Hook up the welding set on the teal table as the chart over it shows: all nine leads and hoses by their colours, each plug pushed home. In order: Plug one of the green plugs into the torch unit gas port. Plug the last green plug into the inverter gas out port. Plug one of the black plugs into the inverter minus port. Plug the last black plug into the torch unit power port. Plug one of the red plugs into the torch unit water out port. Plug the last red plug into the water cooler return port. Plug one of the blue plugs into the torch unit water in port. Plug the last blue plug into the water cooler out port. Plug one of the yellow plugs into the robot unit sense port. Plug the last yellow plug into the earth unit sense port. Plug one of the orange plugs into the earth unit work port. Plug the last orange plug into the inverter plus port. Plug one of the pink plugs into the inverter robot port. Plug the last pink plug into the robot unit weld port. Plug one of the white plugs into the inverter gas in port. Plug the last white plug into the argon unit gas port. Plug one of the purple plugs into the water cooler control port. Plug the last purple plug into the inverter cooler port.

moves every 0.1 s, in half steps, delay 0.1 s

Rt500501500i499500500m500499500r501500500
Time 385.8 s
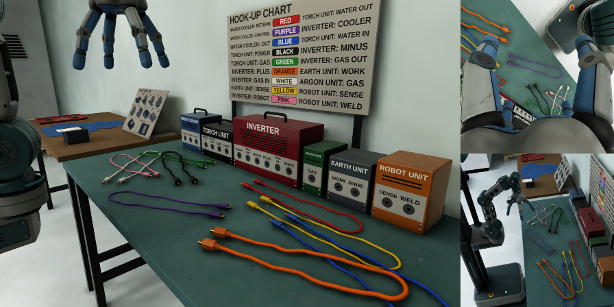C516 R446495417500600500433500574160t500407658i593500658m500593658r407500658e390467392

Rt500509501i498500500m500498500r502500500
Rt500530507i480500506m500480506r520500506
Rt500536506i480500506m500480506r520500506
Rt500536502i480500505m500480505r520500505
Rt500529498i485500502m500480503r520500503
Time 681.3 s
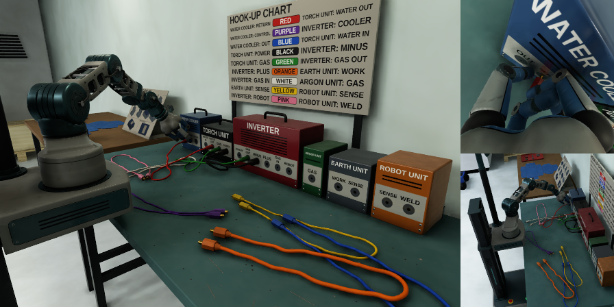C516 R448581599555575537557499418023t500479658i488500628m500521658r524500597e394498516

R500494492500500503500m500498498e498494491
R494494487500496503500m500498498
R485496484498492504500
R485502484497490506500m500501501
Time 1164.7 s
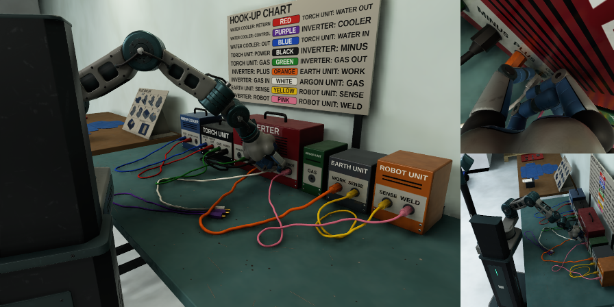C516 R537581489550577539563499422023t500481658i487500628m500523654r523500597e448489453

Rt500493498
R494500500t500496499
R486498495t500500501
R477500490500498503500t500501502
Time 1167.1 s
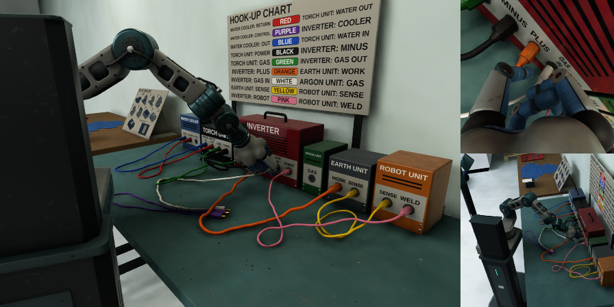C516 R530582486551575543564500423025t500478658i488500629m500523657r524500597e444488449

Rt500508501m500492498
Rt500507499m500491497
Rm500490496
Rt500503499m500490496
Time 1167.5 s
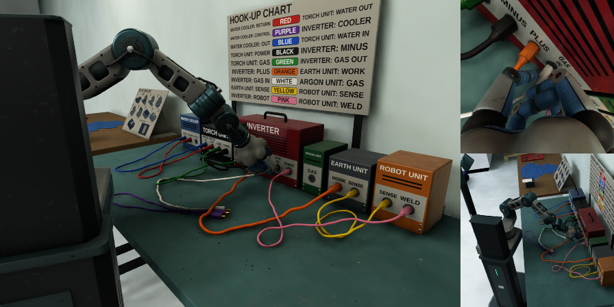C516 R530582486551575543564500423008t500488658i488500629m500515656r524500597e444488449

Rt500504499m500489495
Rt500505498
Rt500507497
Rt500508497
Rt500509496
Rt500509495
hold
R503498500
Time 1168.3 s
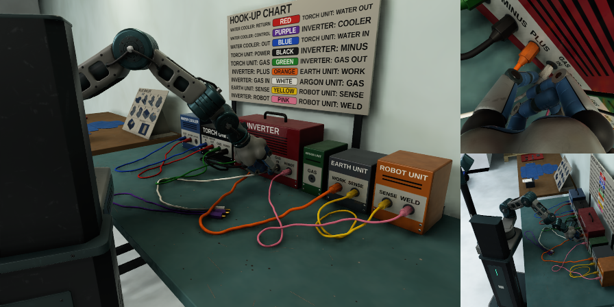C516 R530582486551575543564500423005t500491658i488500629m500514657r524500597e444488449

R507496498
R510496501
R512496505
R513496506t500500499
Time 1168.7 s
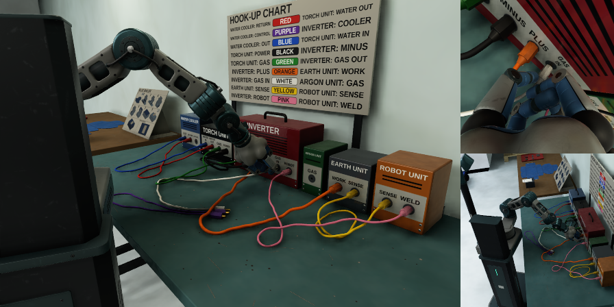C516 R531582486551575543564500423004t500491658i488500629m500514656r524500597e444488450

R516502509501502499500
R518502510
R516498515501500499500t500504499
R518496516t500506499
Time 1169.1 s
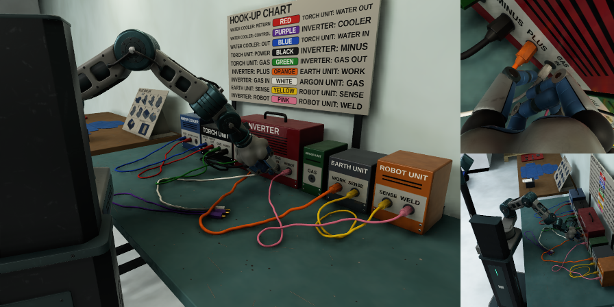C516 R531583486550575542564501423005t500488658i488500629m500512655r523500597e445488450

Rt500509498
hold
hold
hold
R519498514501500493500
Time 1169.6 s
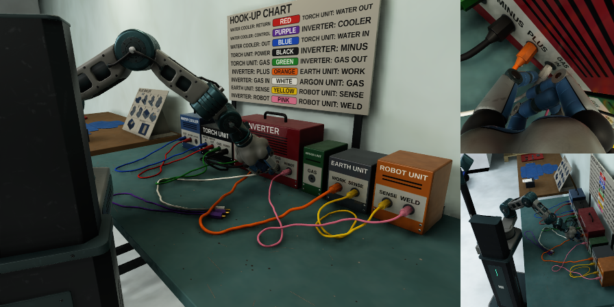C516 R531582486550576542564501423004t500490659i488500629m500513656r523500597e445488450

R521496513
hold
R521496513
R515496510501500496500
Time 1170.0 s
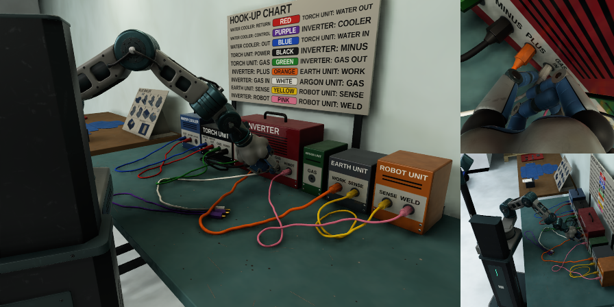C516 R532582487551575542564500423005t500490659i488500629m500514656r523500597e445488450

hold
R515492510
hold
hold
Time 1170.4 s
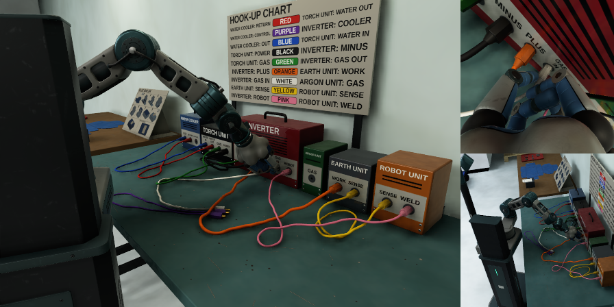C516 R532582487551575542564499423005t500490659i488500629m500514656r523500597e445488450

R507496501
R502500494
R501500493
R502500494t500501497
